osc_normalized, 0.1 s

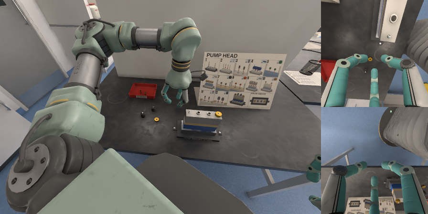R 327 -204 1032, 0 0 -100, 0 100 0, 41, tips 0 -29 146, 24 14 146, -24 14 146. L 421 216 992, -1 1 -100, -39 -92 0, 36, tips 0 26 146, 23 -13 146, -22 -13 146. Base. Head 37 46. Camera 90 49 1331, 56 42 -72, 60 -80 0

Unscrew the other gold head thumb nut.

[0.000, 0.000, 0.000, 0.000, 0.000, 0.000, 0.43, 0.000, 0.000, 0.000, 0.000, 0.000, 0.000, 0.000, 0.000, 0.000, 0.060, -0.158, 0.028, 0.000, -0.002, -0.321, 0.49, 0.000, 0.000, 0.000, 0.000, 0.000, 0.000, 0.000, 0.000, 0.000, 0.000, 0.000, 0.000, 0.000, 0.000]
